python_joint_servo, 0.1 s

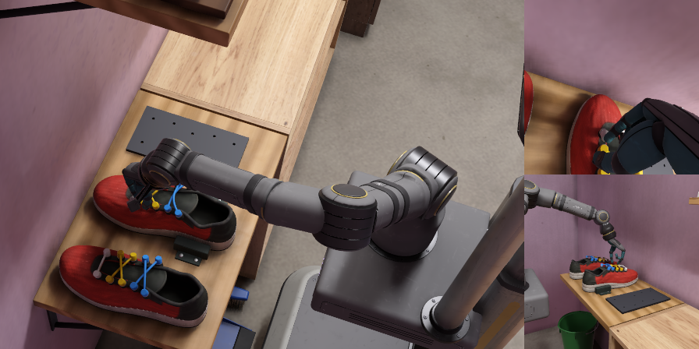R joints -68 58 -70 95 46 46 25, 536 119 100, -15 11 -98, 81 -56 -19, 7, tips 13 25 104, 13 53 105, 5 37 63. Torso joints 458. Base. Camera 217 901 1515, 7 -54 -84, -95 -30 11
arm.servo_j([-1.182, 1.004, -1.222, 1.653, 0.803, 0.809, 0.439])
arm.gripper.move(0.007)
arm.move_thumb(0.013, 0.025, 0.104)
arm.move_index(0.013, 0.053, 0.105)
arm.move_middle(0.005, 0.037, 0.063)
torso.move(0.458)
base.move(0.000, 0.000, 0.000)

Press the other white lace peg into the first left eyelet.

arm.servo_j([-1.208, 1.034, -1.238, 1.659, 0.800, 0.759, 0.466])
arm.gripper.move(0.008)
arm.move_middle(0.005, 0.037, 0.062)
